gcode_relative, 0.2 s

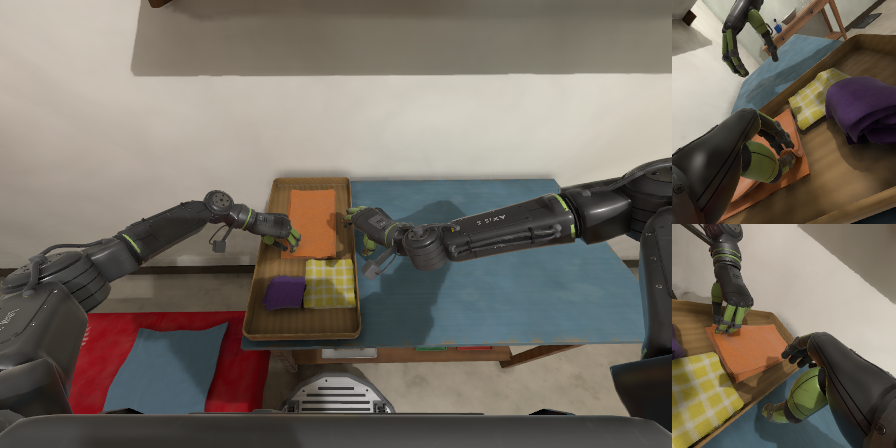R 467 -51 892, 28 19 -94, 77 54 34, 71, tips 15 3 124, 21 90 125, 4 90 125, -13 90 122, -27 91 109. L 493 139 801, 1 -25 -97, -2 97 -25, 3, tips 16 -40 123, 24 -58 124, 5 -58 124, -10 -43 56, -22 -42 51. Base. Head 0 51. Camera 99 0 1410, 62 0 -78, 0 -100 0

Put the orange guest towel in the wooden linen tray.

T1 G91 G1 X0.0 Y0.0 Z0.0 A0.0 B0.0 C0.0 S70.8
T2 G91 G1 X-0.1 Y3.2 Z-0.5 A0.0 B0.0 C0.0 S0.0
